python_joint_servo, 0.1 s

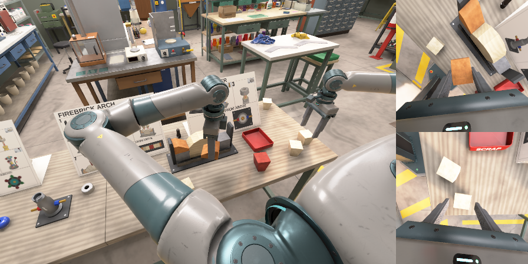R joints 82 79 -88 125 -95 86 -30, 442 -433 84, 0 0 -100, 97 -24 0, 80. L joints 91 30 -84 125 95 -95 -31, 465 88 167, 0 0 -100, 81 -58 0, 56. Torso joints 729. Base. Camera 51 313 693, 68 -28 -68, -41 -91 -4
right.servo_j([1.435, 1.378, -1.537, 2.186, -1.650, 1.500, -0.520])
right.gripper.move(0.080)
left.servo_j([1.592, 0.527, -1.466, 2.173, 1.652, -1.651, -0.540])
left.gripper.move(0.056)
torso.move(0.729)
base.move(0.000, 0.000, 0.000)

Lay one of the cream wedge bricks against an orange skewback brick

right.servo_j([1.438, 1.379, -1.535, 2.187, -1.647, 1.503, -0.520])
left.servo_j([1.628, 0.419, -1.475, 1.979, 1.659, -1.652, -0.433])
left.gripper.move(0.046)
torso.move(0.727)
